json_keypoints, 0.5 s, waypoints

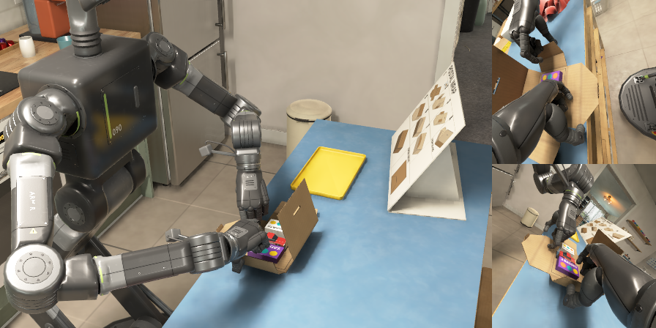R 410 -73 45, 7 43 -90, 15 89 44, 29, tips 16 16 107, 16 78 108, 6 44 74, -10 40 66, -21 39 59. L 336 74 15, -9 17 -98, -47 86 20, 39, tips 15 -9 116, 15 -82 117, 6 -44 74, -10 -40 66, -21 -39 60. Base. Camera 834 -1014 869, -36 79 -50, 92 39 -3
{"right": {"points": [401.5, -124.3, 153.1, 406.7, -94.5, 34.3, 413.9, -50.6, 56.0], "thumb": [15.8, 16.3, 106.9], "index": [15.9, 77.7, 107.7], "middle": [5.8, 43.8, 73.7], "ring": [-10.1, 40.2, 65.7], "little": [-21.3, 39.3, 59.3]}, "left": {"points": [347.0, 53.4, 132.4, 322.1, 99.5, 20.5, 349.7, 48.9, 9.0], "thumb": [15.3, -9.3, 115.8], "index": [14.9, -82.3, 116.5], "middle": [6.4, -43.9, 74.2], "ring": [-9.7, -40.3, 66.0], "little": [-20.8, -39.1, 59.6]}, "base": [0.0, 0.0, 0.000]}

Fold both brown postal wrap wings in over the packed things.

{"right": {"points": [398.4, -154.4, 146.8, 405.9, -109.1, 33.3, 412.5, -68.8, 60.3], "thumb": [16.0, 16.2, 106.1], "index": [15.8, 77.6, 107.7], "middle": [5.8, 43.8, 73.8], "ring": [-10.1, 40.1, 65.6], "little": [-21.1, 39.4, 59.2]}, "left": {"points": [346.9, 53.8, 127.8, 320.3, 102.7, 17.0, 349.4, 48.9, 4.0], "thumb": [15.3, -9.6, 115.4], "index": [14.9, -89.7, 117.5], "middle": [6.4, -43.8, 73.5], "ring": [-9.7, -40.4, 65.3], "little": [-21.5, -39.1, 59.0]}}
